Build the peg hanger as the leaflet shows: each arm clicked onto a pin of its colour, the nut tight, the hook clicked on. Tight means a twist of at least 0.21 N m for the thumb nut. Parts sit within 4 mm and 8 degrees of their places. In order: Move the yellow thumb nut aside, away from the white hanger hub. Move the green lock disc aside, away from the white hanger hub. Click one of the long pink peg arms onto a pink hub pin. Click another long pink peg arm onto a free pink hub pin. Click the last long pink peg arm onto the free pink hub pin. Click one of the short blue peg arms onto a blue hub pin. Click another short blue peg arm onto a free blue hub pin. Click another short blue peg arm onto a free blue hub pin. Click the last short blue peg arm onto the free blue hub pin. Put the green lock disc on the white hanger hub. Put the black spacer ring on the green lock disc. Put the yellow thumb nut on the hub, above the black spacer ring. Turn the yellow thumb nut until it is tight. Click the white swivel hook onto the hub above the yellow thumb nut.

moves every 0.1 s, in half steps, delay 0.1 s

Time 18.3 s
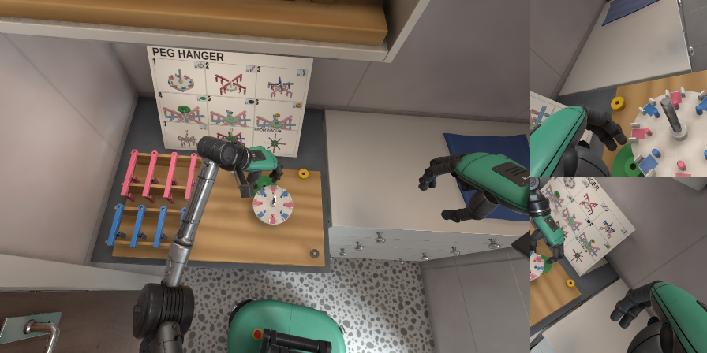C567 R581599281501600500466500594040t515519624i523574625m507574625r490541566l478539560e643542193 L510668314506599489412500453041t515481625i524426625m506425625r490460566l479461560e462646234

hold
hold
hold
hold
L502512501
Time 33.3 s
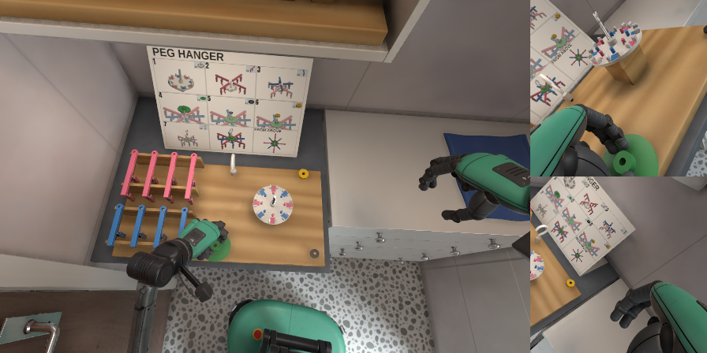C567 R581599281501600500466500594040t515519624i523574625m507574625r490541566l478539560e643541193 L479673272510599497447502415017t516467622i523436624m506433623r490459562l479461557e451656177

L483446549505536504500t499512503m500496502r500500502l500500502
L475438574506552507500t499513503r500500502e449464620
L469436587506558507500r500500501l500500501e454450633
L466440594506560507500t500501500e464436630
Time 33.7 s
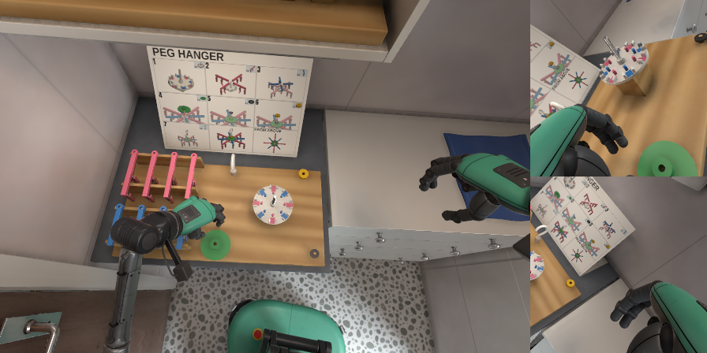C567 R581599281501600500466500594040t515519624i523574625m507574625r490541566l478539560e643542193 L474661286504600498422502438033t515477625i524429626m506429625r490460565l479461559e441649199

L463448597508560508500e481428627
L462460599510558507500e503432621
L461474601509554504500
L463488597510550502500
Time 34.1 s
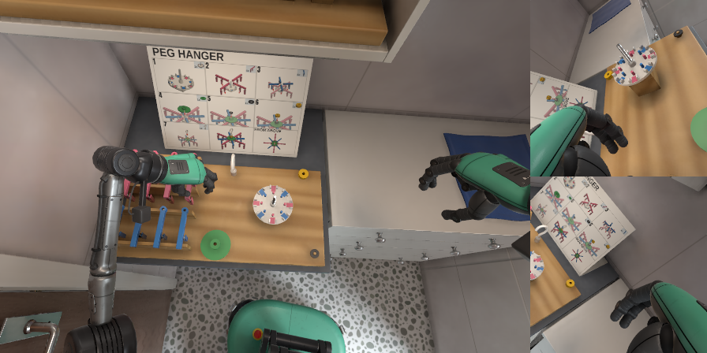C567 R581599281501600500466500594040t515519624i523574625m507574625r490541566l478539560e643541193 L466652307500600503403501477033t515477624i524429626m506429625r490460566l478461560e441634226

L468500586510546502500
L478510562507536503500
L491516531506520502500
L499516508
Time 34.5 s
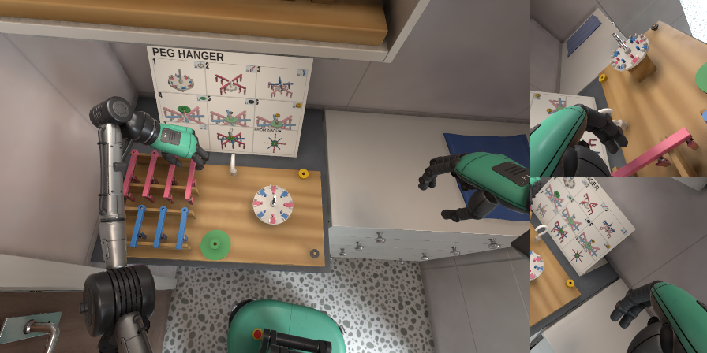C567 R581599282501600500466501594040t515519624i523574625m507574625r490541566l478539560e643541193 L461654321501600508400501503033t515477624i524429626m506429625r490460566l479461560e449623242

hold
hold
L502500501
hold
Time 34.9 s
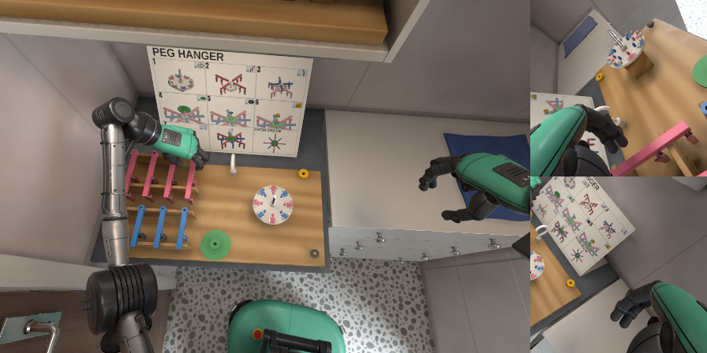C567 R581599281501600500466500594040t515519624i523574625m507574625r490541566l478539560e643541193 L461655320501600508400501503033t515477624i524429626m506429625r490460566l479461560e450624242

hold
hold
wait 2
L503512499500502500500t500496500i500504500m500504500
L505526498t500494499i500503499m500503499l500500499
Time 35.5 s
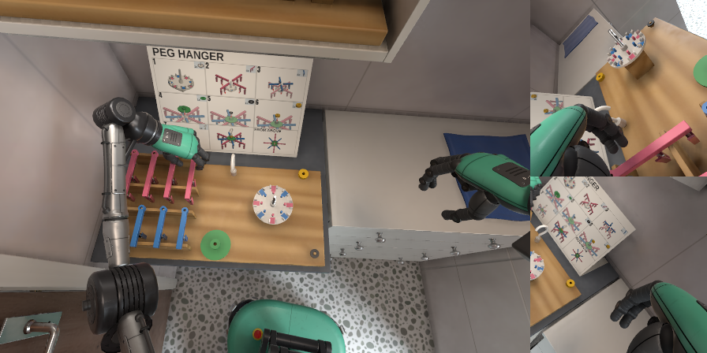C567 R581599281501600500466500594040t515519624i523574625m507574625r490541566l478539560e643541193 L461655321501600509400501503033t515477624i524429626m506429625r490460566l479461560e450624242

L503530497t500498500i500502500m500502500l501500500
L502524496t500496499i500502499m500502499
L501514498t501489498i499506499m500505499r500500498l500500498
Lt500498500i500501500m500501500r500500501l499500500
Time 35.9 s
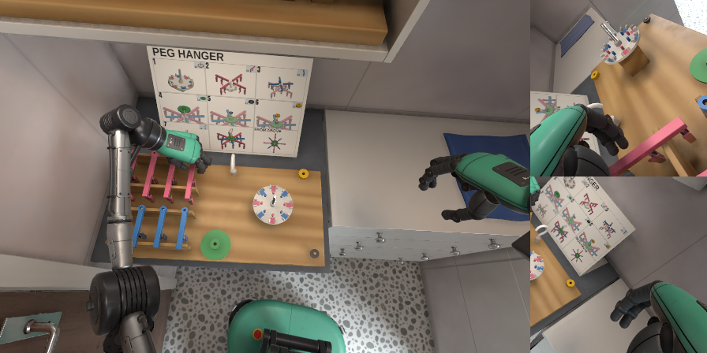C567 R581599281501600500466501594040t515519624i523574625m507574625r490541566l478539560e643541193 L462661320501600508400501504025t515472624i523433625m506432625r490460566l479461560e450626241

Lt500493498i500503499m500504499r500500499l500500499
Lt499506501i501497501m500498501r500500501l500500501
Lt499502501i500500501m500501501
Lt500501502i500501501m500503501
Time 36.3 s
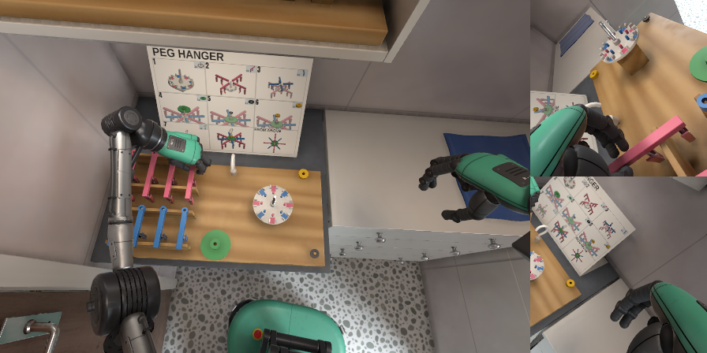C567 R581599281501600500466500594040t515519624i523574625m507574625r490541566l478539560e643541193 L462661320501600509400501504019t515469623i524435625m506435625r490460565l478461559e450626241

L498498499i500504500
Lt500496500i500505500m500505500
L500498500t500494500i500505500m500505500
Li500505500m500505500
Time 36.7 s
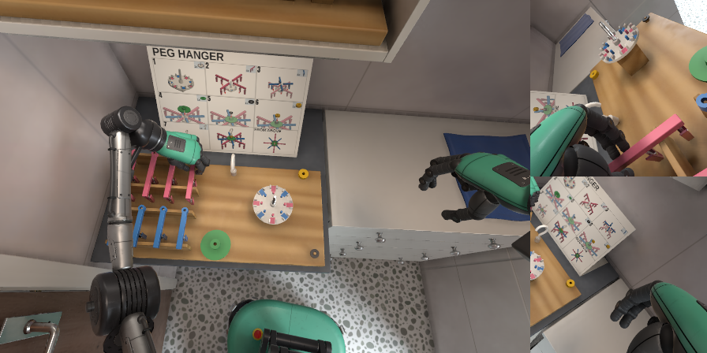C567 R581599281501600500466500594040t515519624i523574625m507574625r490541566l478539560e643541193 L461661320501600509400501504013t515467625i524438625m506439625r490460566l478461559e450626241

Lt500499500i500501500m500501500
Lt501492497i499504499m500503498r500500499l501500499
Lt502484494i499507497m499507496r500500497l501500497
Lt502479491i498510496m499510495
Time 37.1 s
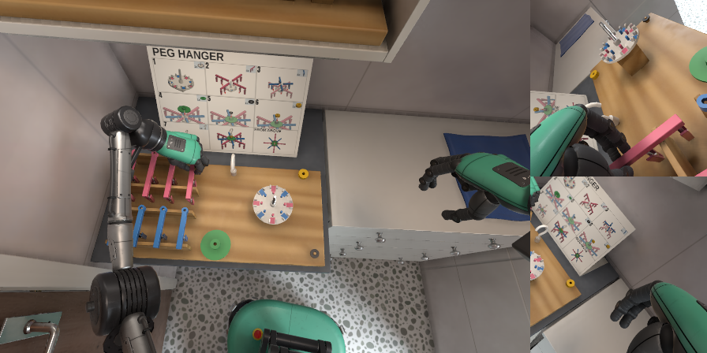C567 R581599281501600500466500594040t515519624i523574625m507574625r490541566l478539560e643541193 L462661320501600509400501504009t515465624i523441626m507441625r490460565l479461559e450626241

Lt502481492r500500497
Li498511496m500510495r500500497l501499498
Ll501499498
Lr500500497l500499498
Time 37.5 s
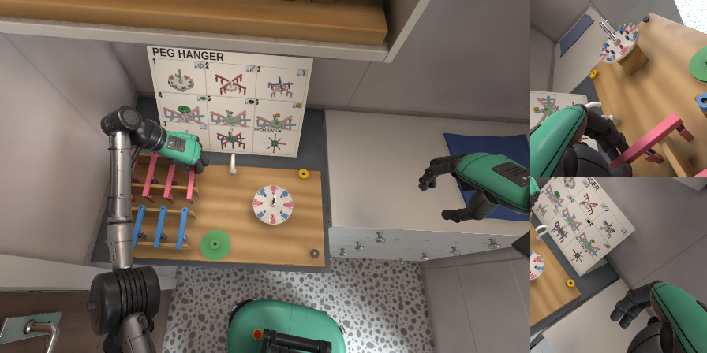C567 R581599281501600500466500594040t515519624i523574625m507574625r490541566l478539560e643541193 L462661320501600508400501504007t515463623i523441625m507442625r490460561l479460556e450626241

hold
Lr500499497l500500498
hold
L500498500l500499498
L500494500r499499498
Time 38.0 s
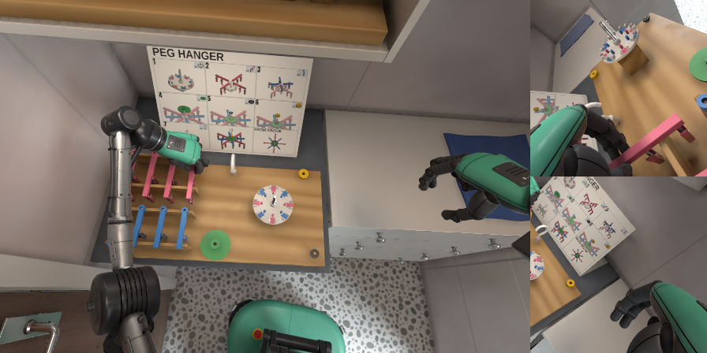C567 R581599281501600500466500594040t515519624i523574625m507574625r490541566l478539560e643541193 L462661320501600509400501504007t515463623i523441625m507442625r491459558l479460552e450626241

L503482499
L507468499
L524448499m498510496r500498499l500499499
L544432499
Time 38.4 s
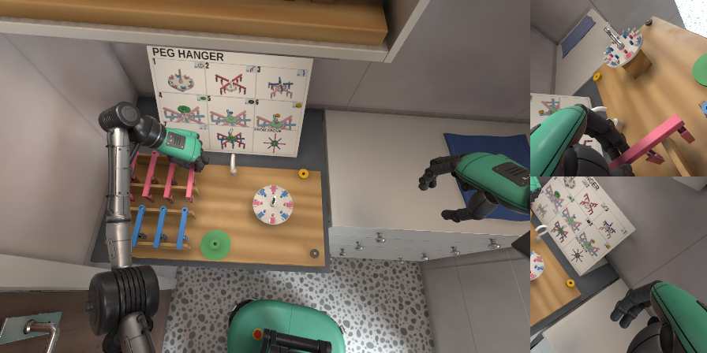C567 R581599281501600500466501594040t515519624i523574625m507574625r490541566l478539560e643541193 L464655320501600509400500504007t515463623i523442625m507442625r490458556l478459551e450625241

L557424498e502486510
L562426496500498500500e498480510
L564430493500492500500e498486506
L566434487500484500500e492488499
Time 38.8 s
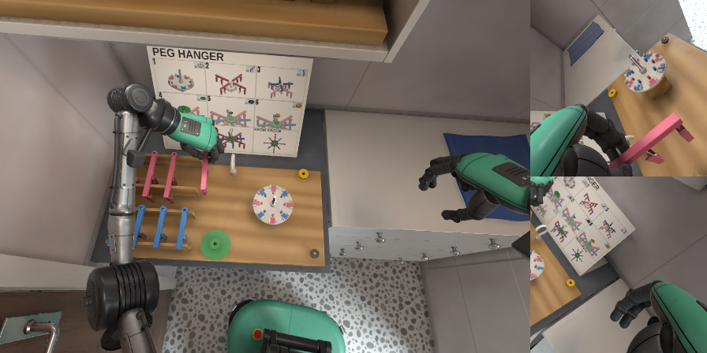C567 R581599281501600500466501594040t515519624i523574625m507574625r490541566l478539560e643542193 L477639319500600509400500501007t515463624i523441625m505442625r490457556l478458551e450622243

L567444481500468500500e482500486
L567452476501452498500
L568460473501446498500
L569464471501444498500
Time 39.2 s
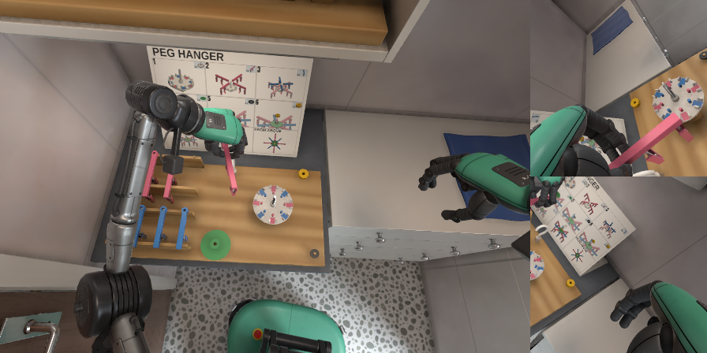C567 R581599281501600500466501594040t515519624i523574625m507574625r490541566l478539560e643542193 L491628314497600508404499471007t515463624i523442625m505442625r490457556l478458551e447623240

L570474469501444498500
L572484468501444498500t501481493
L572496470501444498500
L569508471501446498500
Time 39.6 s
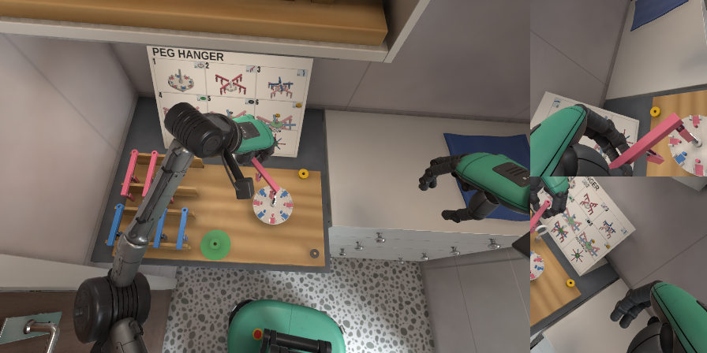C567 R581599281501600500466501594040t515519624i523574625m507574625r490541566l478539560e643542193 L506625308494600506424500435007t515464624i523442625m505442625r490457556l478458551e447626239

L567520470500446500500
L567530470500444500500
L567538470503444499500
L565544469503446499500
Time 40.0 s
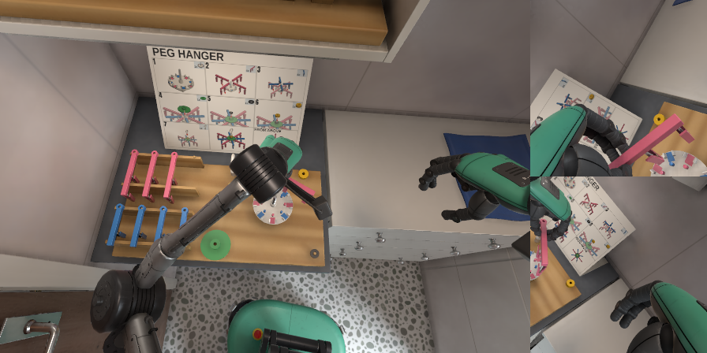C567 R581599281501600500466501594040t515519624i523574625m507574625r490541566l478539560e643542193 L520631301492600504457500410007t515464624i523442625m505442625r490457556l478458551e453630241

L559548473500446500500
L551546478500448500500
L538544483500464500500
L525546487500480500500
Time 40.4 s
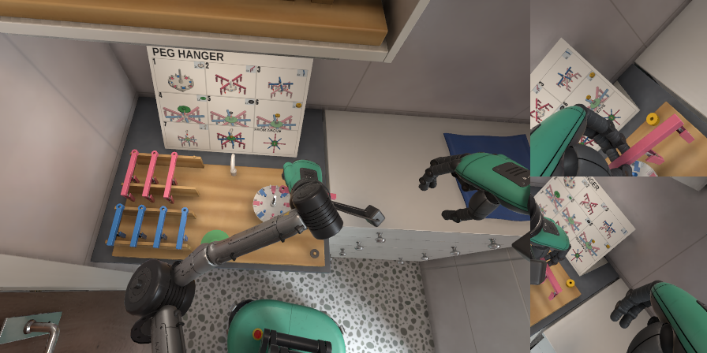C567 R581599281501600500466501594040t515519624i523574625m507574625r490541566l478539560e643542193 L531641296492600500491500400007t515464624i523442625m505442625r490457556l478458551e464636244

L515550491500490500500
L507552494
L503542497500498500500
L501530498
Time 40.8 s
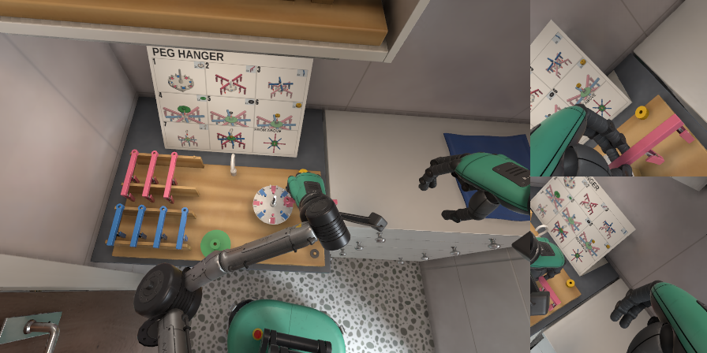C567 R581599281501600500466500594040t515519624i523574625m507574625r490541566l478539560e643542193 L533652295492600500496500400007t515464624i523442625m505442625r490457556l478458551e465640241

L500516500
hold
hold
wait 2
L498502499500502496500
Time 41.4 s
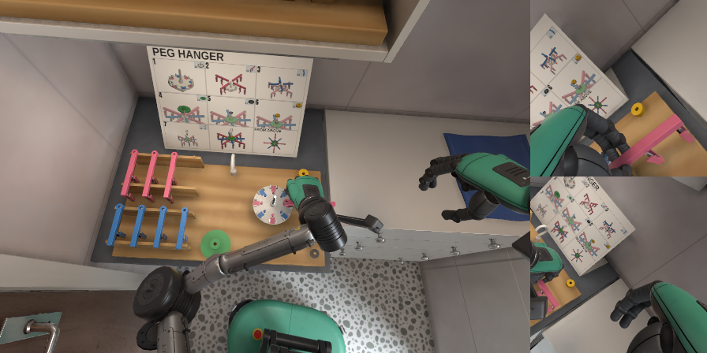C567 R581599281501600500466500594040t515519624i523574625m507574625r490541566l478539560e643542193 L533654295492600500496500400007t515464624i523442625m505442625r490457556l478458551e464640240

L496506500499506491500
L496508500
L498508499
L500508500501500498500
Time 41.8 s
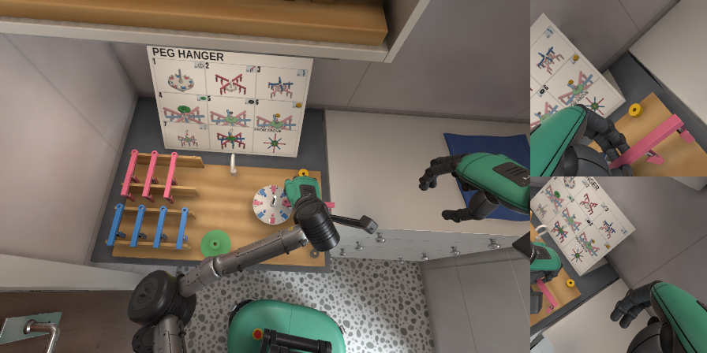C567 R581599281501600500466500594040t515519624i523574625m507574625r490541566l478539560e643542193 L533655295496600500494500400007t515464624i523442625m505442625r490457556l478458551e462641238

L500508500
L500508500t500481493
L500508500
hold
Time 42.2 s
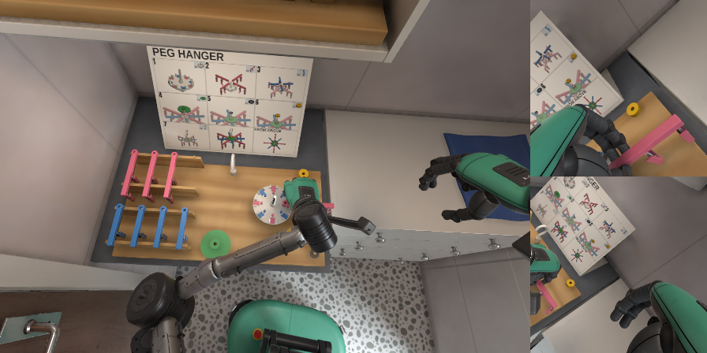C567 R581599281501600500466500594040t515519624i523574625m507574625r490541566l478539560e643542193 L533657295497600500494500400007t514464624i523442625m505442625r490457556l478458551e461642237

hold
hold
L500502500501498498500t503472487i498514494m500514493
L500504500501496494500t504468485i497517493m500516492
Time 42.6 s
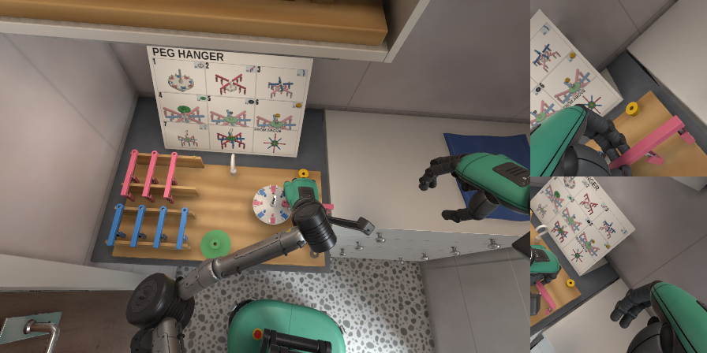C567 R581599281501600500466500594040t515519624i523574625m507574625r490541566l478539560e643542193 L533658295497600500494500400006t514464624i523442625m506442625r490457556l478458551e461642237

L497504501499498487500t504467484m499517491
L496502500499500478500
L494504499497500471500
L492504499498500469500e463504465
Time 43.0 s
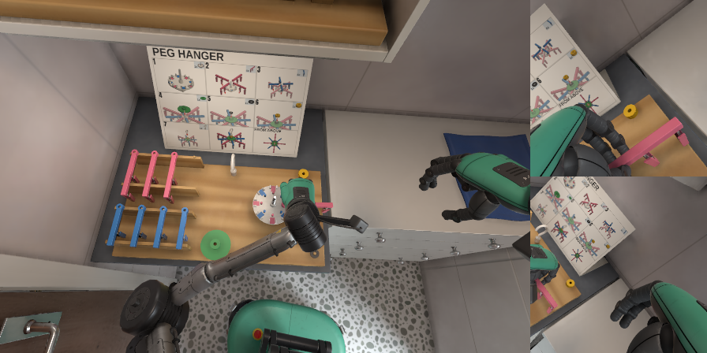C567 R581599281501600500466500594040t515519624i523574625m507574625r490541566l478539560e643542193 L533658296512599500495500400006t513464624i521442625m500444624r490457556l478458551e457644233

L493504497497500471500
L493506497498500475500
L494506498498498484500
hold
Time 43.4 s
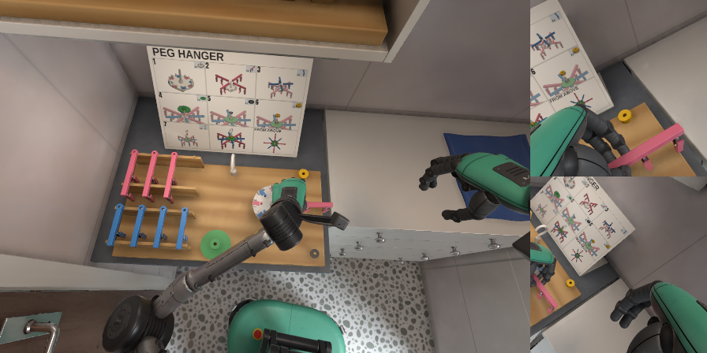C567 R581599281501600500466500594040t515519624i523574625m507574625r490541566l478539560e643542193 L533658296529596499495501400006t513464624i522442625m501444623r490457556l478458551e452644227

L500504496499500513500
L503502497501500529500
L505500498500498535500t503467483i499518492
L503498497501498533500
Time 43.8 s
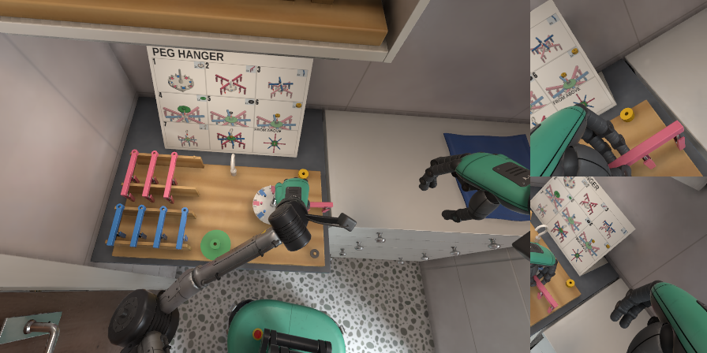C567 R581599281501600500466501594040t515519624i523574625m507574625r490541566l478539560e643542193 L533658296513599500495500400006t513464624i522442625m501444624r490457556l478458551e456643232

L502498496500500520500
hold
L499498497499500502500
hold
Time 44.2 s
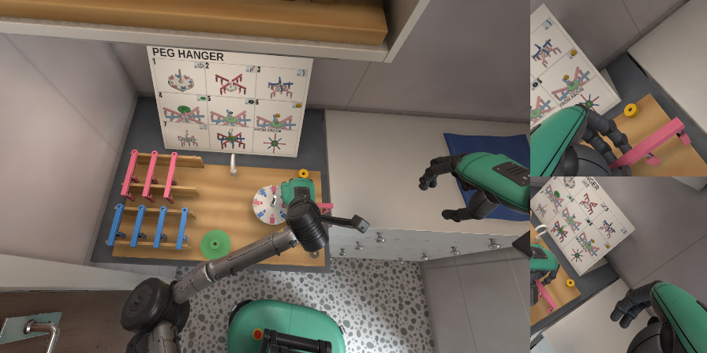C567 R581599281501600500466501594040t515519624i523574625m507574625r490541566l478539560e643542193 L533658296504600500495500400006t513464624i525443625m501444624r490457556l478458551e459643235

hold
Lt502474488i496513494m504513493
Lt500491497i498505498m502504498
Lt500501500i500499500m499500500
Li501499500m498499500
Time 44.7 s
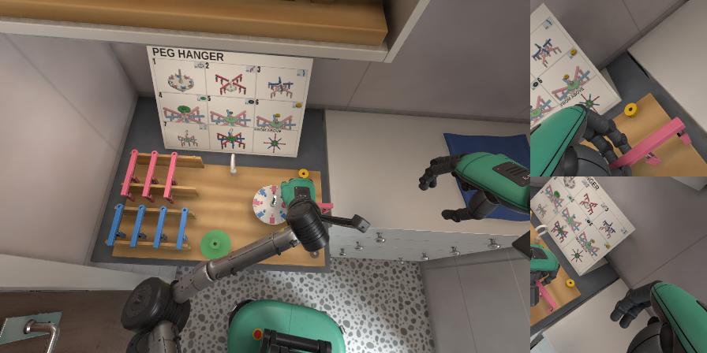C567 R581599281501600500466501594040t515519624i523574625m507574625r490541566l478539560e643542193 L533658296504600500496500400007t514465624i525443625m503443624r490457556l478458551e459643235

Lt499502500i501498500m498499500
Lt500502500i500498500m499498500
Lt500506500i500495500m500493500r500502502l500501502
Lt501507500i499492500m503489500r500501504l500501503
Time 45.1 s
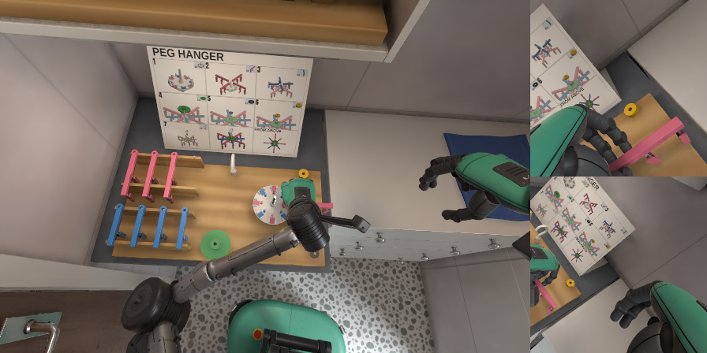C567 R581599281501600500466500594040t515519624i523574625m507574625r490541566l478539560e643542193 L533658295504600500495500400013t514468624i525439625m500441625r490457556l478458551e459642235

Lt501505500i499494500m505488500r500502507l501502506
Lm504495500l500501503
Li499500500m503502500r500500504l501502503
Lr500500502l501501503
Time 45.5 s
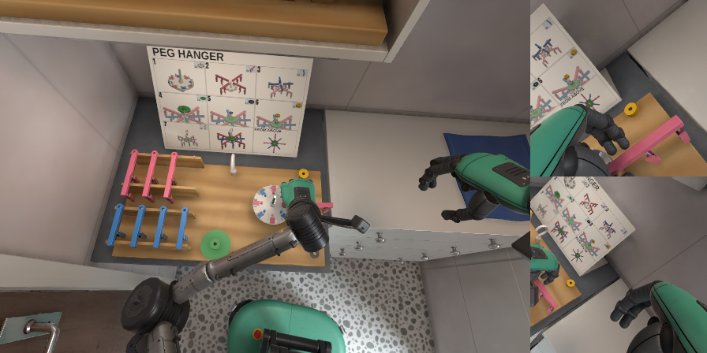C567 R581599281501600500466500594040t515519624i523574625m507574625r490541566l478539560e643542193 L533658295504600500495500400027t514473624i524433625m505430625r490459562l478460556e459642235

L500498500r500500502l501501503
Lr500500502
L500494500r500500502l500500501
L500478500r500501501
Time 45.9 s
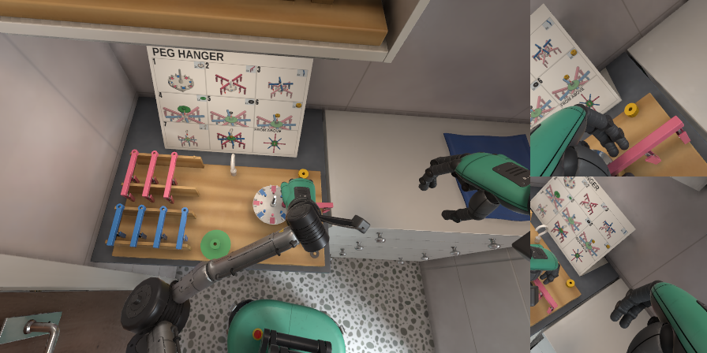C567 R581599281501600500466500594040t515519624i523574625m507574625r490541566l478539560e643542193 L533658295504600500495500400025t514474624i524433625m506433625r490459565l479461559e459642236

L497456501r500501501
L492432503
L480420507500504500500
L457436514499522502500
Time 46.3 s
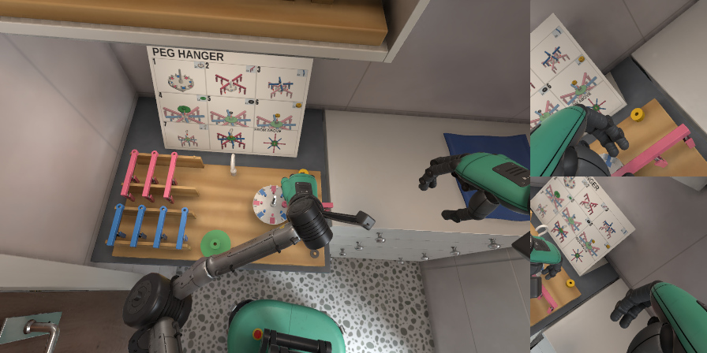C567 R581599281501600500466500594040t515519624i523574625m507574625r490541566l478539560e643542193 L532647296504600500495500400025t514474624i524433625m506433625r490460566l479461559e460639240

L432462521500540504500
L410484527500550504500
L396498530501554503500
L392504530501554503500
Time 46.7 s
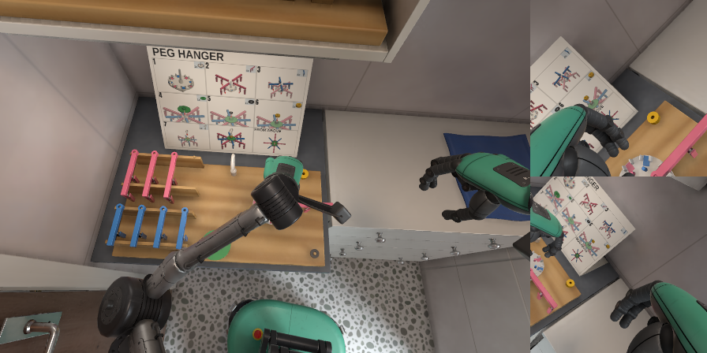C567 R581599281501600500466500594040t515519624i523574625m507574625r490541566l478539560e643542193 L516639301501600500465500406025t514474624i524433625m506433625r490460566l479461559e445632233

L393506531501554503500
L393508532501556503500
L393512532501556503500
L393516531501554503500
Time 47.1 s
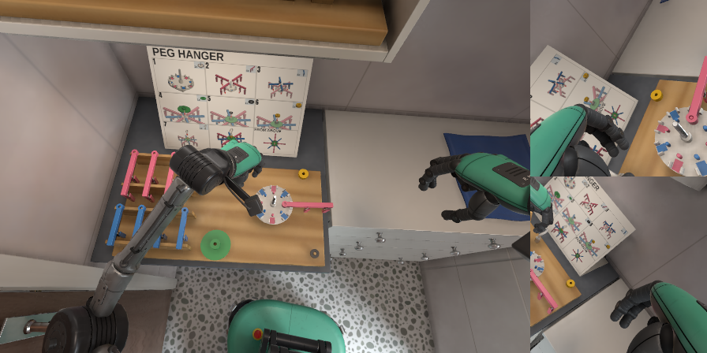C567 R581599281501600500466500594040t515519624i523574625m507574625r490541566l478539560e643542193 L493641307499600502431500428025t514474624i524433625m506433625r490460566l479461559e435626225

L394520529503554503500
L394522529504554502500
L396526530504554502500
L395528531503554503500
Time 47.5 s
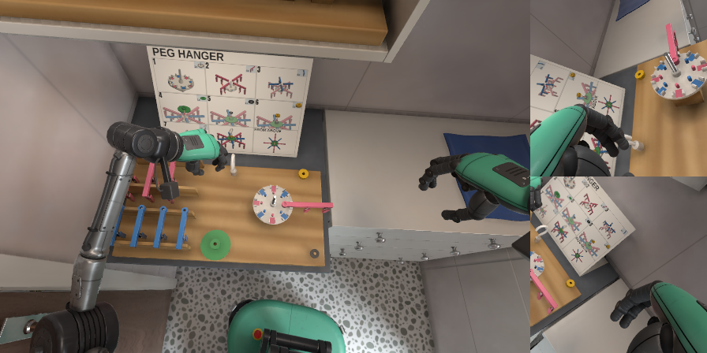C567 R581599281501600500466500594040t515519624i523574625m507574625r490541566l478539560e643542193 L470645314500600505408502461025t514474624i524433625m506433625r490460566l479461559e437624229

L398526530503554503500
L416526523503546503500
L439526515503536503500
L466524507500522504500
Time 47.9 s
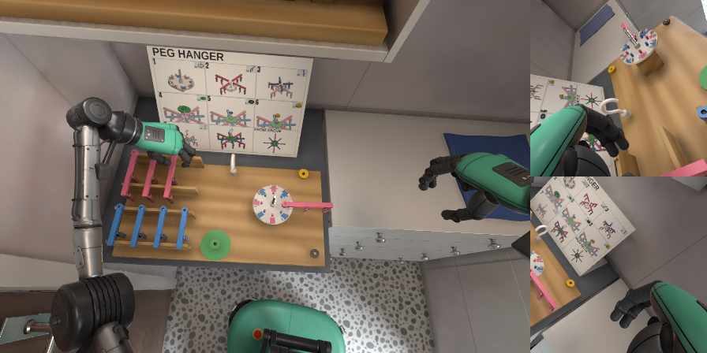C567 R581599281501600500466500594040t515519624i523574625m507574625r490541566l478539560e643542193 L451651320502600508400502495025t514474624i524433625m506433625r490460566l479461559e445617241

L488518502500512504500
L498512499
hold
hold
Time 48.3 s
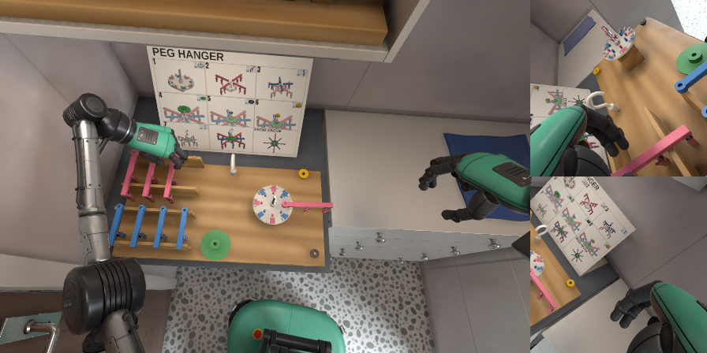C567 R581599281501600500466500594040t515519624i523574625m507574625r490541566l478539560e643542193 L448655320501600508400501504025t514474624i524433625m506433625r490460566l479461559e446616243

hold
L499514502
L499528502
L501532503
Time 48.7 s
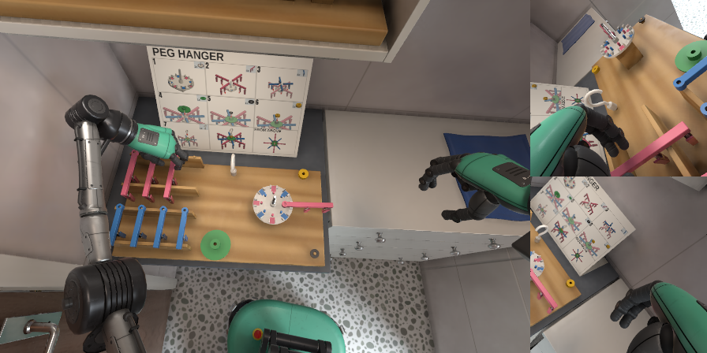C567 R581599281501600500466500594040t515519624i523574625m507574625r490541566l478539560e643542193 L448658321501600508400500503025t514474624i524433625m506433625r490460566l479461559e447616243

L500528500
L500516500
hold
hold
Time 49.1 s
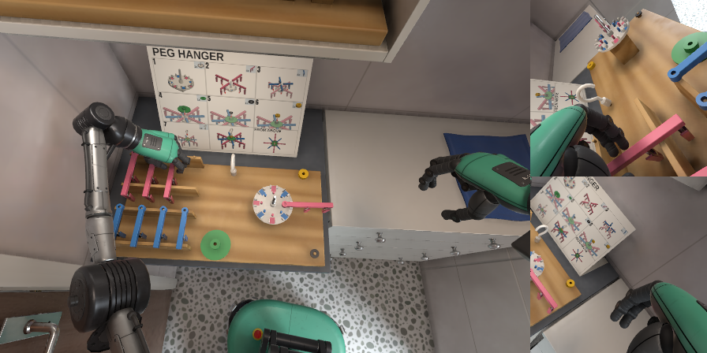C567 R581599281501600500466500594040t515519624i523574625m507574625r490541566l478539560e643542193 L448662321501600508400500503025t514474624i524433625m506433625r490460566l479461559e448617243

hold
Lt501496500i500504500m500504500
L500498500
Lt500496500i500504500
Lt500496500i500504500m500504500
